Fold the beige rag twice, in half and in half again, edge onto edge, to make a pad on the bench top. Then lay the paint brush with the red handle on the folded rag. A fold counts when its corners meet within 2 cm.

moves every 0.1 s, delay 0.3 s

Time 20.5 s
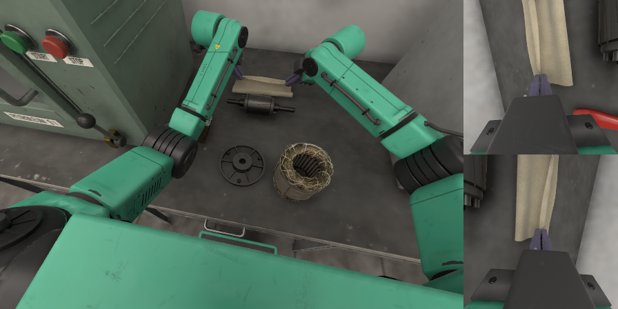C561 R549609379481582554512447584002e582567275 L510609387535584541479550416003e469583295

R500503504 L500504504
R500502502500501500508 L500503503500500500507
R501501501 L500501501
R500499502 L500500501
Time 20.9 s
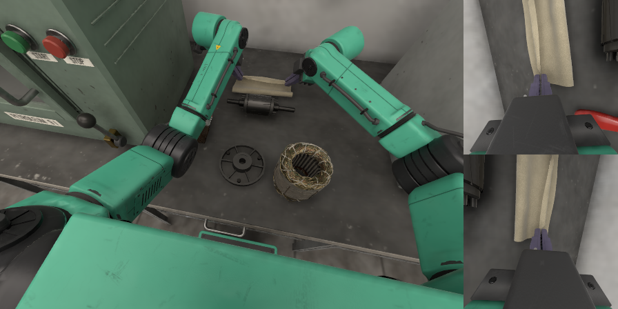C561 R550610380481582554512447584002e581567276 L510610389535584541479550416003e469582296

R500499504 L500499503501500500500
R501500507 L501499505
R501500509 L501499507
R502498510 L501500508
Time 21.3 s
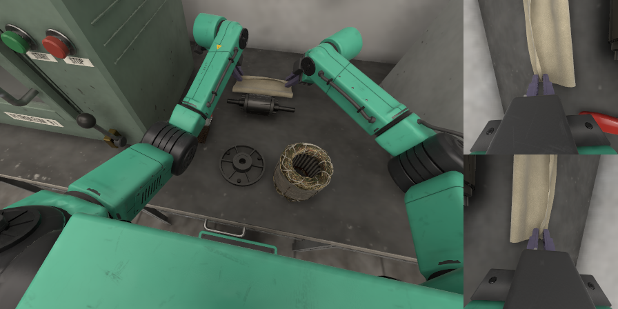C561 R550611382481582554512447584010e580567277 L510611390535584541479550416009e469581297

R501498510 L501499508
R501498509 L501498507
R501495506 L500494505
R500491503501500500505 L500490502500499500506
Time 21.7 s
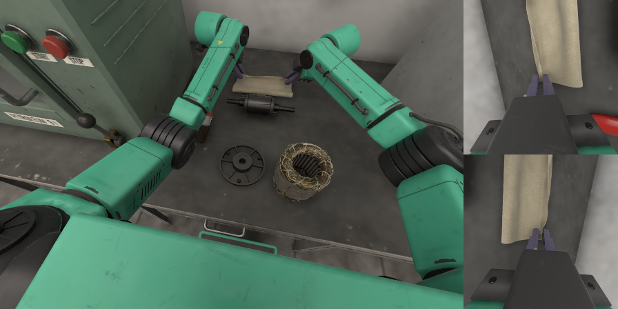C561 R551611386481582554512448584010e575565280 L511612393535584542479550416009e470577299

R501487500 L499482498499495499500
R502485497499500499508 L499475496497489497511
R502481495498500499500 L498474493494480494500
R503478493497501500512 L497477490491471492500
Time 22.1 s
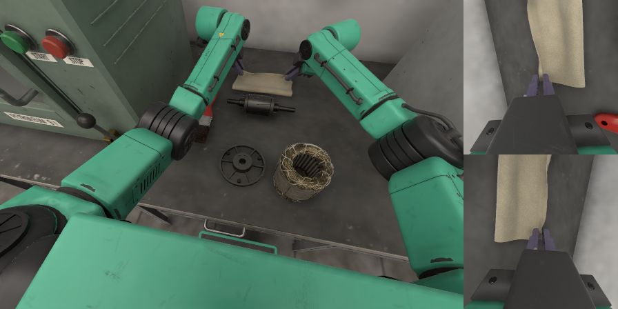C561 R551609389481582554512447584010e571563282 L511610396534584542480550416009e471572300

R510476488496501500500 L497486489490466491500
R516478482494501499513 L497495490489465491503
R522484478492501499500 L498500490489465491500
R525490476491502499514e513489495 L498500489489465491500
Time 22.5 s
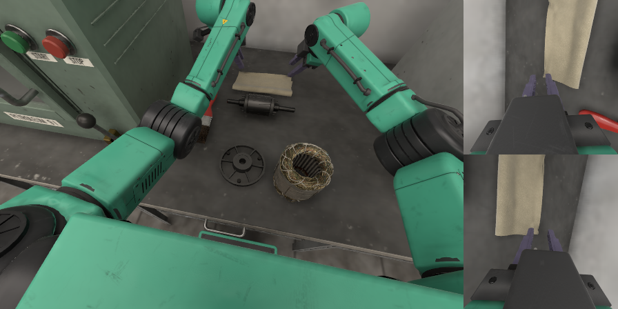C561 R552602388482583552512449585030e572559282 L510600394529585544508543410020e473571300

R526492475490502499500 L497500489489465491500
R527493474490502499512 L497500489490465490500
R526493474491502499500 L498502488489464490500
R524494476491501499508 L498505488489465491503
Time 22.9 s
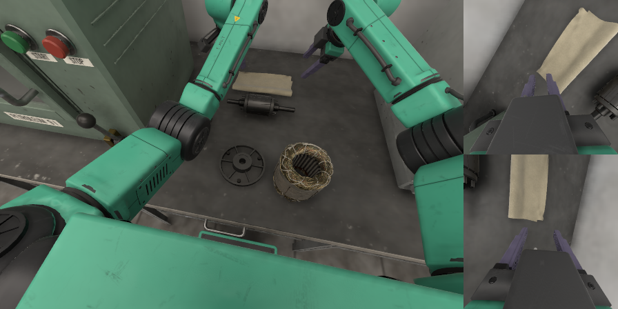C561 R561595380484588544514458590057e578555280 L509599390518589542558524423023e477570299

R520495480492501500500 L498514490491470492500
R515496484494501500503 L498523492493476494500
R511497488496501499500 L498524495496486496500
R507497491497500499500 L499520497
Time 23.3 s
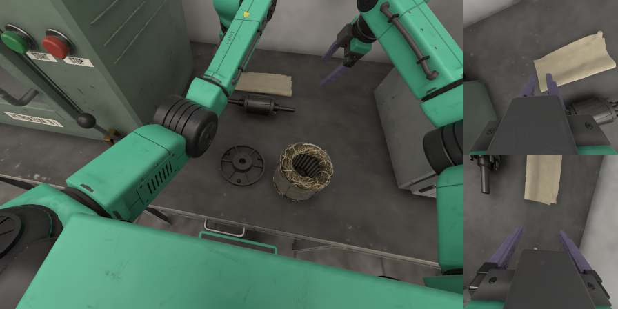C561 R572592370486594532516470594077e583553277 L509600386511593534592504461026e481566299

R503498494498500500500 L499511498
hold
hold
hold
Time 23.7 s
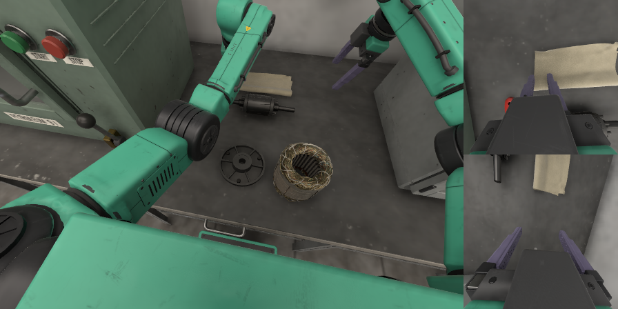C561 R578591365487596526517476596080e585551276 L508610384509595530599496483026e481568297

hold
hold
hold
R498499499
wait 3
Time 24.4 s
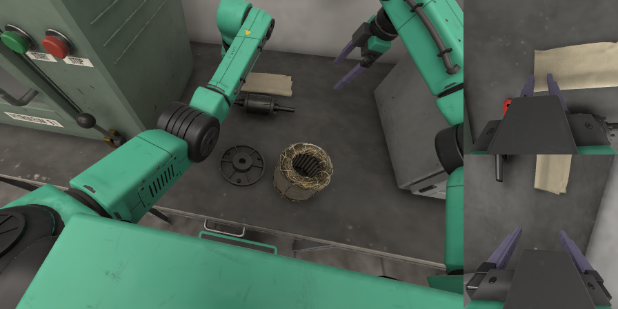C561 R578591364486596525517477596080e585551276 L508610384509595530598496483026e481569297

R489503502501500500485
R477508506502500500460
R465513510503500501460
R458516512504499501460
R455518513504499501464
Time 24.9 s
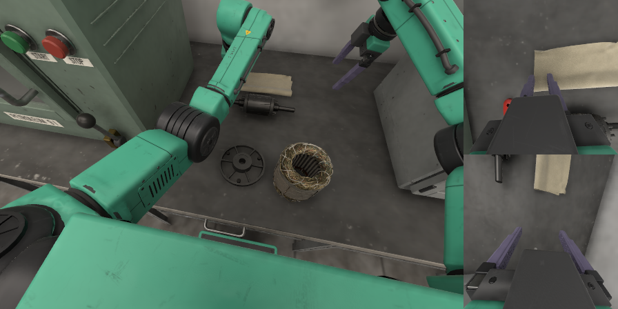C561 R576591365486596526517477596080e584552277 L508610384509595530598496483026e481569297

R457519513505499502466e483508509 L499499498500500500505
R466521510 L503495494500500502500
R477522506502500501494 L507493491500500503500e503499499
R486521502 L506499491500500503497e500503499
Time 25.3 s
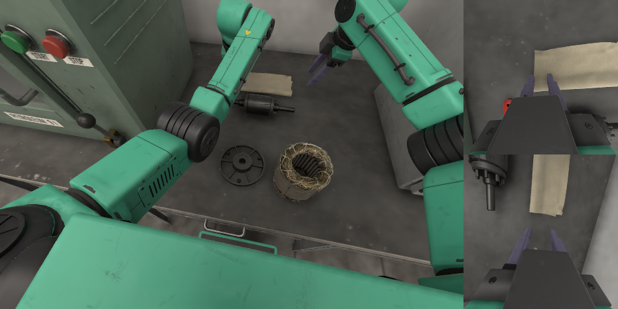C561 R560598371485594530516472595038e579556280 L508610384509595530598496483026e481569297

R492518500501500500500 L502507494500500502500e498504500
R496513500 L501509497e497503500
R498509499 L500508498500500500507e497502501
R499503496 L498504496e497504500
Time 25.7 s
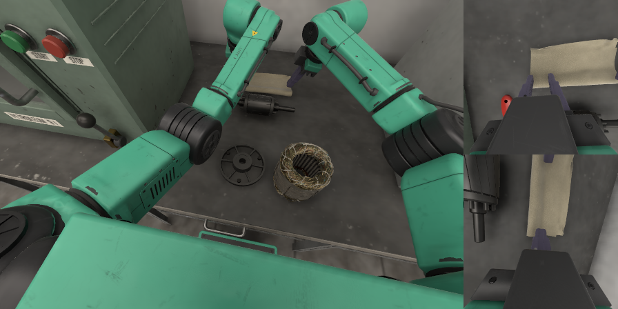C561 R549608375483593533516470594000e574560282 L510609382506595530599500483031e482570297

R500500493 L498501493e496507499
R499499491 L498499491e496509498
R498499491 L498499491e496509498
R498498492 L498499492
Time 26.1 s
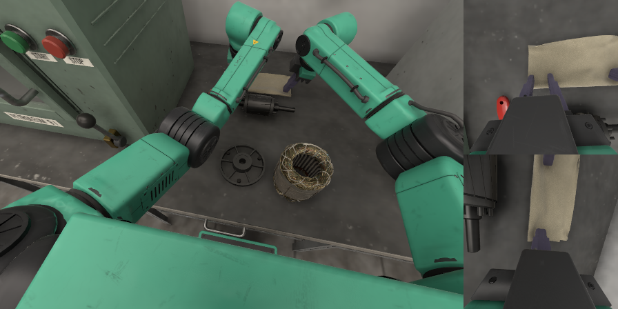C561 R548613374484593533516469594000e574562281 L511613381505595530599500483028e481572296

R499499492 L498500493
hold
hold
hold
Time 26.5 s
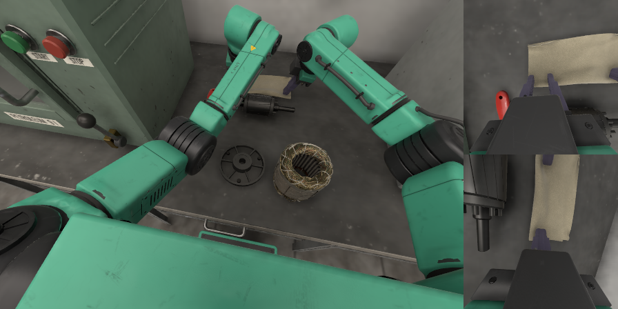C561 R547612371484593533516469594000e577563279 L510613378505595531599500483028e479577295

hold
hold
hold
hold
R500498499
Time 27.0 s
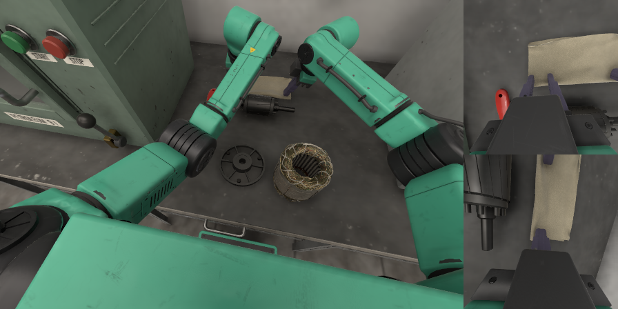C561 R547613370483593533516469594000e578564279 L510613377505595530599500483028e479578294

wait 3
R499499497
R499499495
R499499494
R499497494 L500497499500500500490
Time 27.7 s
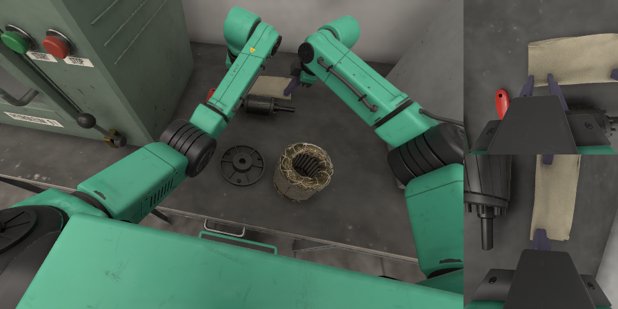C561 R548612370483593533516469594000e578563279 L510613377505595530599500483028e479578294

R500488495 L500490504502501500500
R503478497500500500520 L499485512506503499490
R516472497499500500500 L499488526513506497485
R528471496498500499540 L500495535518507496489
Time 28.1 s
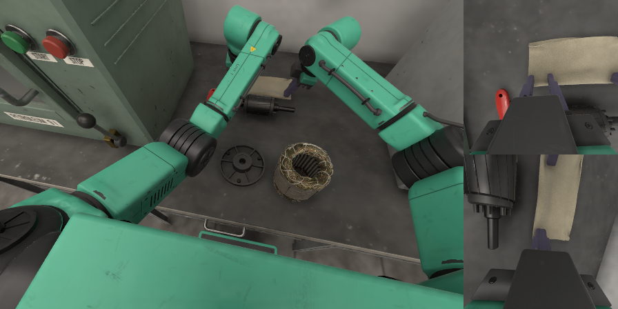C561 R547612368484593533516469594000e580564278 L510612378505595530599500483028e479577295

R538475494496500499540 L501502530514506497500
R544479494496500499540 L501506521507503498500
R544481494496500499540 L502506513
R540483494496501498540 L502506508
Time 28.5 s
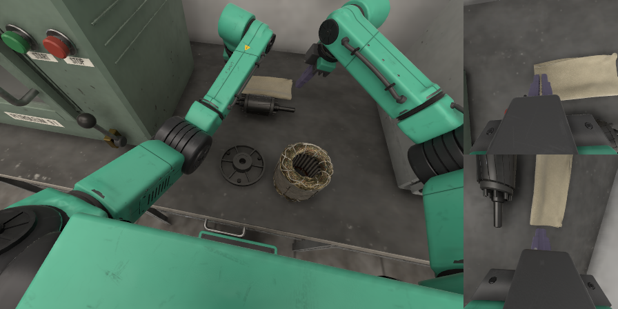C561 R556600367484594532516471594000e583560277 L511609389512588547597500475004e477577296

R530486495497501498540 L501505506
R520490496498500499540 L500504504
R509495497 L500502502500500500497
L499499500500500500507
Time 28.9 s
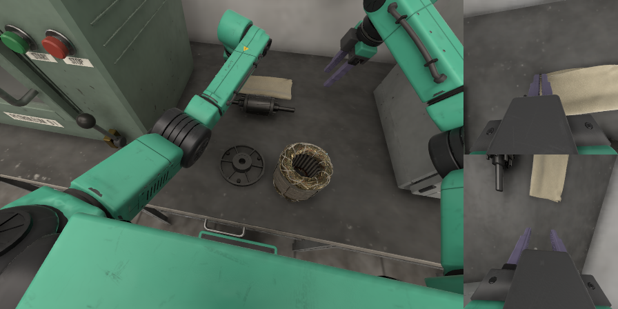C561 R574593365486595526516476596052e585554276 L511612395514586549596500474004e476574298

L498490496499500500500
L496483490496499500524
R499499499 L493486478488497500500
L490494467482495501500
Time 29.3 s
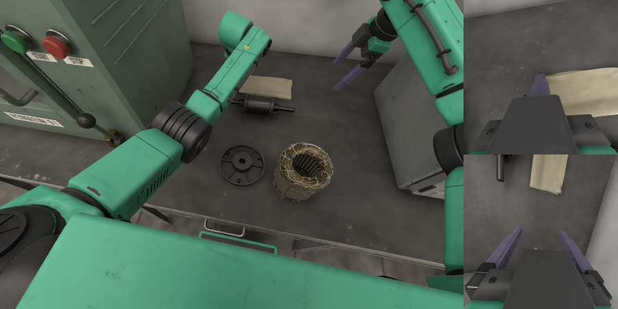C561 R578591364486596525516478596080e585552276 L512613396513586549596500474000e477571299

L492503471485496501500
L495509481492498500500
L497508490497499500500
L498502496499499500505
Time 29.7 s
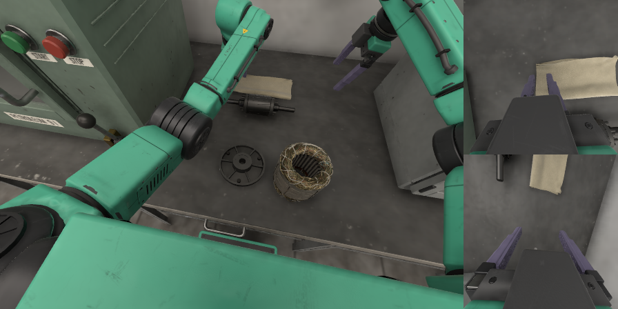C561 R578591364486596525516478596080e585552277 L509608387511593534598497479024e478569299

hold
hold
L499499498500500500497
hold
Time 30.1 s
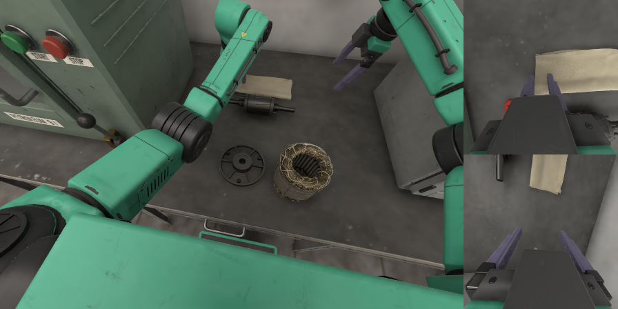C561 R578591364486596525516478596080e585552277 L508611384510595530598496481029e477571298

hold
hold
hold
hold
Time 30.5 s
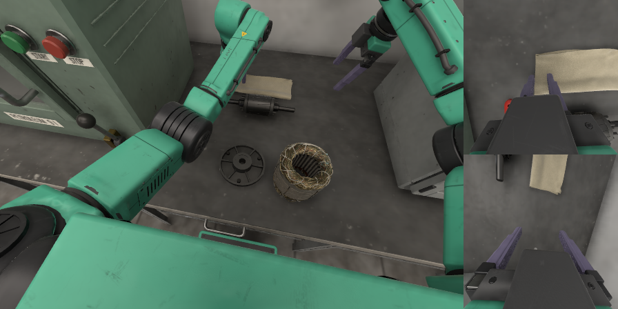C561 R578591364486596525516478596080e585552277 L508611384510595530598496481026e477571299

L498500499
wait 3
L499500499
L498502501
L497503502
L498502500
L499502499
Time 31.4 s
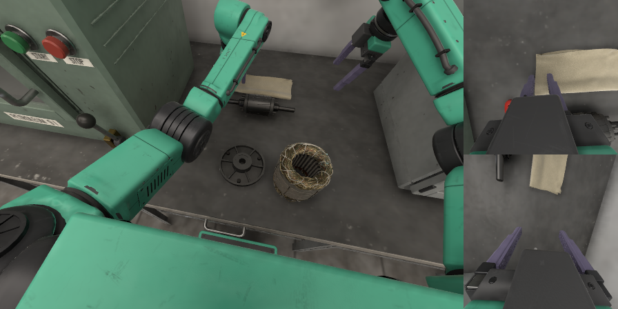C561 R578591364486596525516478596080e585552277 L508611384510595530598496481026e477570299

L499503498
L499503498
L499502498
L499503498
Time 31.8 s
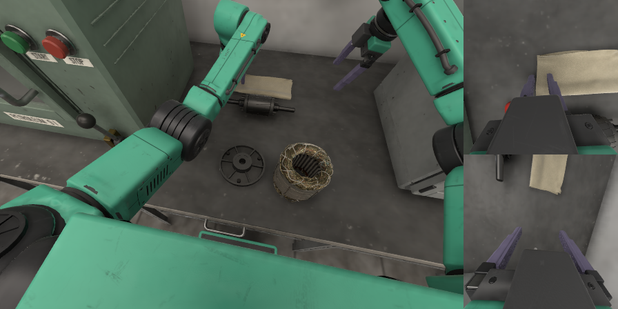C561 R578591364486596525516478596080e585552277 L507613385510595530598496481026e477570299

L499503498
L499504498
L500505498
L502505498499500501492
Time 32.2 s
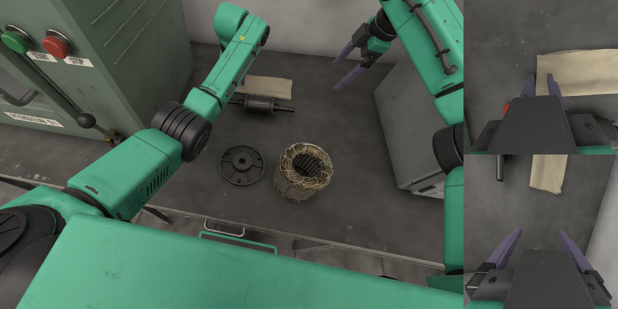C561 R578591364486596525516477596080e585552277 L507614385510595530598496481026e477571299

L503504498
L503504498499500500484
L503504498
L502504498500500500495
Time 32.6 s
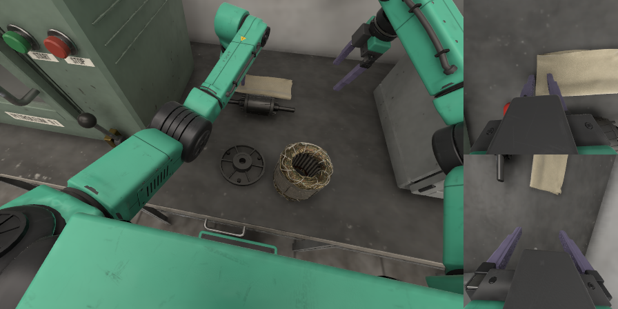C560 R578591365486596525516477596080e585552277 L508614386510595530598496481026e478570299

L502504498500500500495
hold
hold
hold
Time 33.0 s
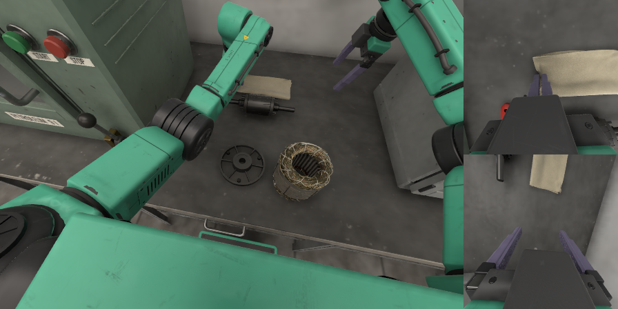C561 R578591365486596525516477596080e585552277 L509614386510595530598496481004e478569299

L502493497499500499490
L504481497
L509471497501500498500
L513469494502500497500
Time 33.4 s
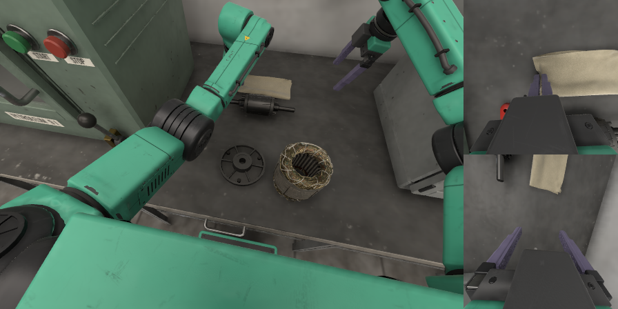C561 R578591365486596525516477596080e585552277 L510614385510595530598496481004e478569299

L518471492503499495500
L523476493503499494500
L528483493503499493500e503498500
L530489492503499493500e499503500
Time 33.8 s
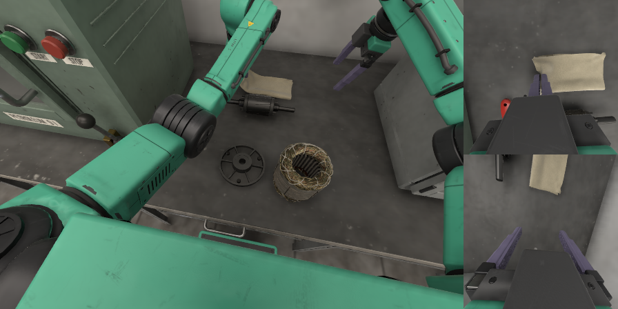C561 R578591364486596525516478596080e585552276 L514604384513594531598493481003e480567299

L529498491503499492500e497509499
L529507491503499492500e496513496
L525514493503499493500e496513496
L520517494503499494500e499513496
